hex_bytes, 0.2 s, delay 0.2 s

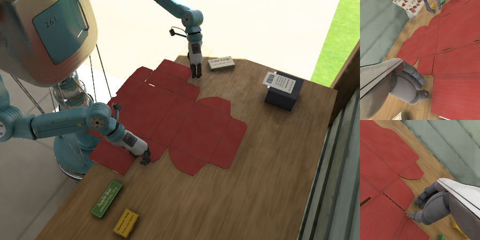R -143 880 471, 0 100 0, 90 0 -44, 18, tips 15 29 125, 21 62 125, 4 62 125. L 57 883 882, 0 100 0, -24 0 97, 16, tips 15 -31 125, 22 -63 125, 4 -62 125. Base. Camera 1689, 0 81 58, 100 0 0

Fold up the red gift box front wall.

8766FE79C77D80E7A45028067A77FE80087A7FE80087D8019617497E88007FB92B62180083A7FE7FF7D38018007B1801800800800
